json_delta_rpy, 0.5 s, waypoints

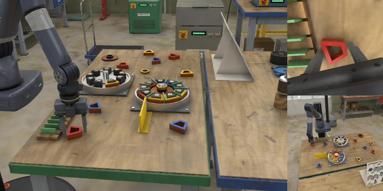R 414 -178 24, 0 0 -100, 98 21 0, 66. Base. Camera 803 -1153 641, -12 89 -43, 99 12 -3

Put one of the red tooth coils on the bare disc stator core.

{"arm": {"position": {"x": 0.1, "y": -0.2, "z": -2.1}, "rotation": {"roll": 0.0, "pitch": -0.1, "yaw": 0.0}, "grip": 0.40}, "base": {"forward": 0.1, "left": 0.1, "turn_left": 0.0}}
